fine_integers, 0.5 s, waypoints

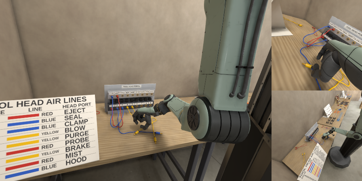R 349 -207 40, 21 12 -97, 94 -31 17, 9, tips 22 36 129, 23 76 130, 8 52 89, -13 49 79. Base. Camera 103 386 491, 41 -85 -32, -89 -45 6
34939,-20721,3992,24890,18286,3739,873,2203,3642,12869,2346,7646,13031,832,5204,8895,-1316,4878,7928,0,0,0

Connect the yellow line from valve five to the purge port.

35199,-19200,664,23856,19690,3562,875,2208,3619,12851,2297,7680,13017,831,5210,8912,-1314,4878,7939,5,0,0
